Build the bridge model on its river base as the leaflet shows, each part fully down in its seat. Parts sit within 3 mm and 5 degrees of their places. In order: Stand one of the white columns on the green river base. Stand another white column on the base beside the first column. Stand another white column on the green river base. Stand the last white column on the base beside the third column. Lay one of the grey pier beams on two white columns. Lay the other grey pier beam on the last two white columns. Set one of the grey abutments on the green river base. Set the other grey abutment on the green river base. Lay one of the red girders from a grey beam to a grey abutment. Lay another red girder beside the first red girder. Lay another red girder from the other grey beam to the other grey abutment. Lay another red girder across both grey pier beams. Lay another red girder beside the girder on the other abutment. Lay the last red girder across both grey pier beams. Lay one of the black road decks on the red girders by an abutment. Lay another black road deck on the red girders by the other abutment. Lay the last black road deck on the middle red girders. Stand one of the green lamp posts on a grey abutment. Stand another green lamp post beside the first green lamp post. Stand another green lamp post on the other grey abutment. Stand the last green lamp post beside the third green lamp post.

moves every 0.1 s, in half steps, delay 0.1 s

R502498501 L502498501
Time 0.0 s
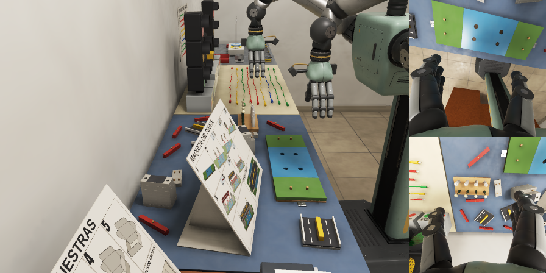C525 R543592609500600500503500400126t500425645i523574647m500574647r477574647e591515664 L579597511500600500497500600126t500576645i523426647m500426647r477426647e637494470

L501498498500496500500
L499500496501488503500e494512487
L497500491501478503500e492524474
L492502485503470503500e490532467
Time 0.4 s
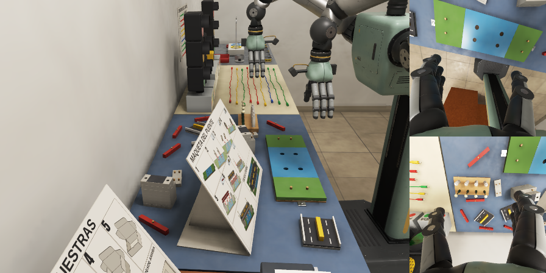C525 R543592610501600500503500400126t500425645i523574647m500574647r477574647e591514664 L579598510499600500491500600126t500576645i523426647m500426647r477426647e637495469

L491502482503468503500e490536465
L492500480503466503500e495530471
L491500482503464505500e500522481
L493500483501466504500e502514486
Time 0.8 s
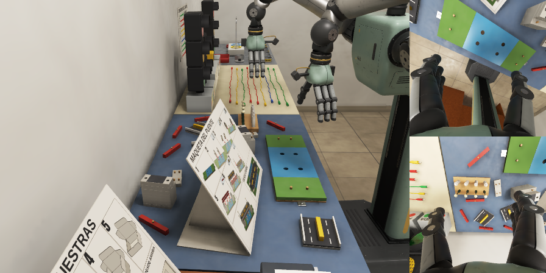C525 R543592609501600500503500400126t500425645i523574647m500574647r477574647e591514664 L576598506497600503466496594126t500576645i523426647m500426647r477426647e637502461

L493500483501466503500
L491500482503466503500
L493502483503466505500
L493500483503466505500
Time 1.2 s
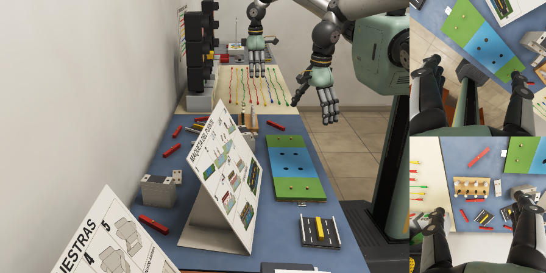C525 R543592609501600500503500400126t500425645i523574647m500574647r477574647e591514664 L574599502493600503443494582126t500576645i523426647m500426647r477426647e638505458

L491500482503466503500
L491502482503464503500
L492502485501464504500
L492500485501466504500
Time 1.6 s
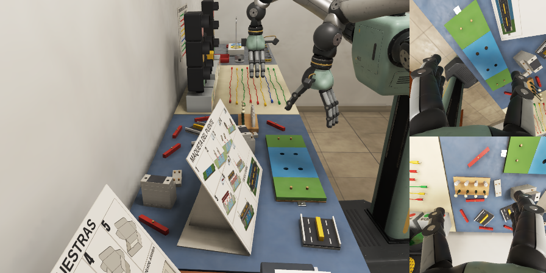C525 R543592609501600500503500400126t500425645i523574647m500574647r477574647e591514664 L572599497489599503421490561126t500576645i523426647m500426647r477426647e640508454

L492500485503466503500
L491500482503466503500
L491502482503466505500
L493502483503466505500
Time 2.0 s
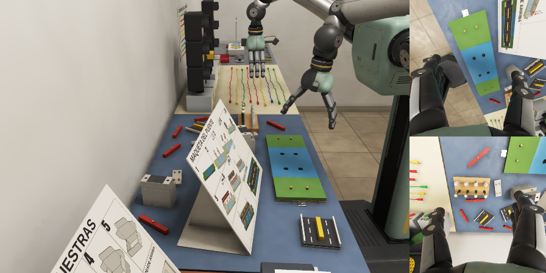C525 R543592609501600500503500400126t500425645i523574647m500574647r477574647e591514664 L569600494487599502410487541126t500576645i523426647m500426647r477426647e641510453

L493500483501466503500
L490500484501466503500
L490502484505466504500
L490502484507466504500
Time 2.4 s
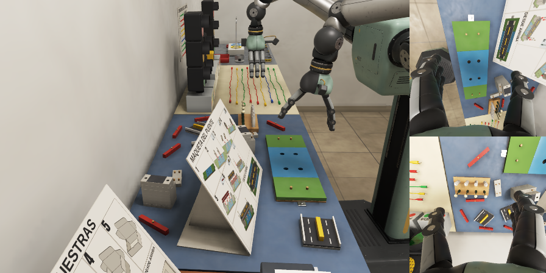C525 R543592609501600500503500400126t500425645i523574647m500574647r477574647e591514664 L567601489483599500402483512126t500576645i523426647m500426647r477426647e641512451

L488504484510466503500
L488506486511468504500
L488506486511468504500
L486504485511468504500
